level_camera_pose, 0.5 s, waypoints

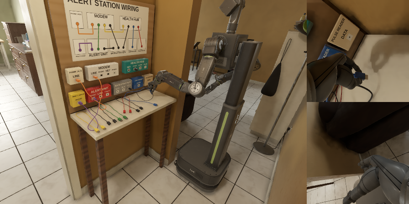R 588 568 1505, -62 33 -72, -38 68 63, 81, tips 13 -10 103, 18 89 104, 3 89 105, -11 90 102, -24 88 86. L 22 513 1237, -19 98 -11, 53 1 -85, 1, tips 6 -30 103, 16 -51 106, 5 -38 53, -8 -34 48, -18 -34 43. Base. Camera 1386, 3 44 90, 100 -7 0
R647642626438533428462568563081t500500500i500500500m500500500r500500500l500500500 L505628559481598489553501415001t500500500i500500500m500500500r500500500l500500500 B500500500

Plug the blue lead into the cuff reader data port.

L506625560481598489553501415000t507490498i499513496r500499500l500499499
